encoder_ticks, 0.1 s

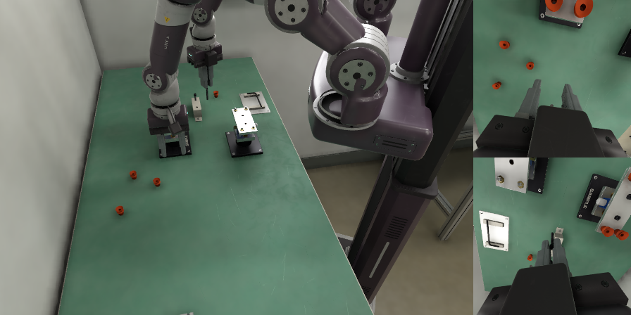R joints -16 42 20 84 -1 33 -128, 488 -65 984, 1 0 -100, 58 82 0, 8. L joints 4 51 6 103 0 20 -64, 464 219 947, 0 0 -100, -86 -51 0, 40. Torso joints 830. Base. Camera 74 808 1554, 25 -69 -68, -94 -34 -1
1862,2525,2281,3004,2040,2423,594,8,2097,2626,2114,3218,2049,2279,1321,40,830,0,0,2048

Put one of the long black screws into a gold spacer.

1838,2483,2295,3049,2050,2413,505,0,2097,2626,2114,3218,2049,2278,1321,40,830,0,0,2048
